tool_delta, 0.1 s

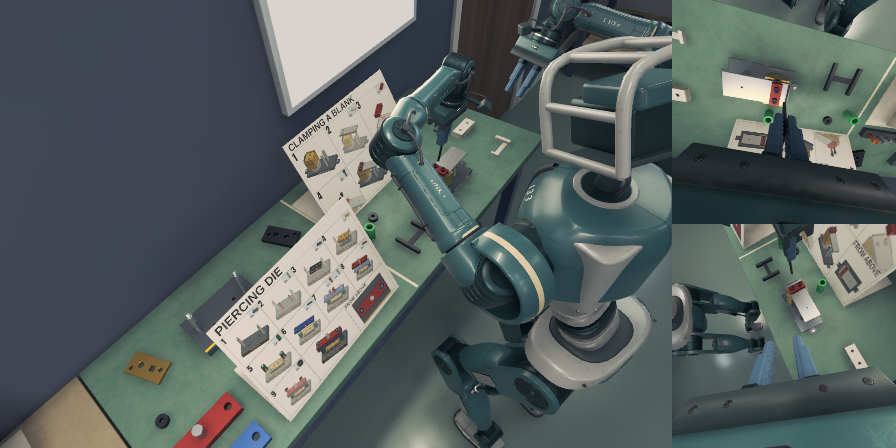R 389 706 981, -46 82 -33, -57 0 82, 26. L 192 779 896, -9 100 0, -67 -7 -74, 5. Base. Camera 1814, -9 77 63, 99 12 0

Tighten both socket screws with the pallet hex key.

R500500500500500500500 L500493501505506475495 B500500500
